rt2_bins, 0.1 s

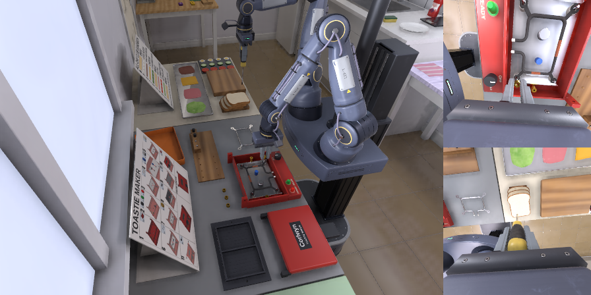R 320 -354 1110, 0 0 -100, 0 -100 0, 29. L 333 88 885, 0 -1 -100, 100 0 0, 13. Base. Camera 662 840 1691, -14 -71 -69, -98 20 -1

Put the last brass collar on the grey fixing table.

0 128 128 128 128 128 128 254 132 129 138 128 128 128 255 128 128 128
